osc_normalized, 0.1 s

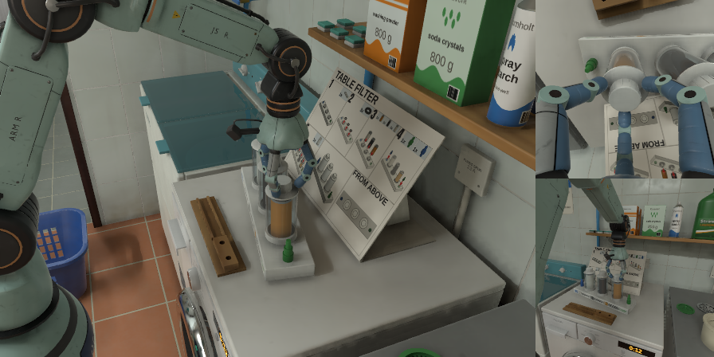R 456 -2 172, 0 0 -100, 67 74 0, 47, tips 0 -32 146, 28 16 147, -27 16 146. Base. Camera 169 -694 659, 29 79 -54, 94 -35 0

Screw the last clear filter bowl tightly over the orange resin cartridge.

[0.000, 0.000, 0.000, -0.005, 0.000, 0.362, 0.34, 0.000, 0.000, 0.000, 0.000, 0.000, 0.000, 0.000, 0.000, 0.000, 0.000, 0.000, 0.000]
